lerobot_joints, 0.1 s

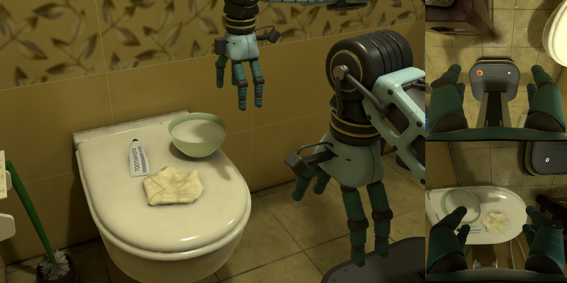R joints -48 57 48 131 71 -101 -74, 285 -428 227, 0 0 -100, 2 100 0, 97, tips 19 -56 132, 19 57 132, -19 57 132, -19 -57 132. L joints 50 12 -64 111 56 -115 173, 348 -12 232, 0 0 -100, 0 -100 0, 112, tips 19 66 131, 19 -66 131, -19 -66 131, -19 66 131. Torso joints 443. Camera 677 314 629, -34 -77 -54, -91 41 0
{"right_j1.pos": -47.6, "right_j2.pos": 57.4, "right_j3.pos": 47.9, "right_j4.pos": 130.9, "right_j5.pos": 70.9, "right_j6.pos": -100.6, "right_j7.pos": -73.9, "right_grip.pos": 87, "right_thumb_x.pos": 18.6, "right_thumb_y.pos": -56.3, "right_thumb_z.pos": 131.6, "right_index_x.pos": 18.6, "right_index_y.pos": 57.2, "right_index_z.pos": 131.7, "right_middle_x.pos": -18.6, "right_middle_y.pos": 57.2, "right_middle_z.pos": 131.7, "right_ring_x.pos": -18.6, "right_ring_y.pos": -57.2, "right_ring_z.pos": 131.7, "left_j1.pos": 50.2, "left_j2.pos": 11.5, "left_j3.pos": -64.5, "left_j4.pos": 111.1, "left_j5.pos": 55.9, "left_j6.pos": -115.2, "left_j7.pos": 172.5, "left_grip.pos": 100, "left_thumb_x.pos": 18.6, "left_thumb_y.pos": 66.1, "left_thumb_z.pos": 131.1, "left_index_x.pos": 18.6, "left_index_y.pos": -66.0, "left_index_z.pos": 131.1, "left_middle_x.pos": -18.6, "left_middle_y.pos": -66.0, "left_middle_z.pos": 131.1, "left_ring_x.pos": -18.6, "left_ring_y.pos": 66.1, "left_ring_z.pos": 131.1, "t1.pos": 443.1}

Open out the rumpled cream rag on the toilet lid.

{"right_j1.pos": -43.5, "right_j2.pos": 63.7, "right_j3.pos": 37.5, "right_j4.pos": 122.6, "right_j5.pos": 69.6, "right_j6.pos": -92.8, "right_j7.pos": -64.8, "right_grip.pos": 72, "right_thumb_x.pos": 18.6, "right_thumb_y.pos": -45.3, "right_thumb_z.pos": 130.6, "right_index_x.pos": 18.6, "right_index_y.pos": 47.2, "right_index_z.pos": 130.7, "right_middle_x.pos": -18.6, "right_middle_y.pos": 47.2, "right_middle_z.pos": 130.7, "right_ring_x.pos": -18.6, "right_ring_y.pos": -47.2, "right_ring_z.pos": 130.8, "left_j1.pos": 50.2, "left_j2.pos": 11.5, "left_j3.pos": -64.5, "left_j4.pos": 111.0, "left_j5.pos": 55.9, "left_j6.pos": -115.2, "left_j7.pos": 172.5, "left_grip.pos": 100, "left_thumb_x.pos": 18.6, "left_thumb_y.pos": 66.1, "left_thumb_z.pos": 131.1, "left_index_x.pos": 18.6, "left_index_y.pos": -66.0, "left_index_z.pos": 131.1, "left_middle_x.pos": -18.6, "left_middle_y.pos": -66.0, "left_middle_z.pos": 131.1, "left_ring_x.pos": -18.6, "left_ring_y.pos": 66.1, "left_ring_z.pos": 131.1, "t1.pos": 443.0}
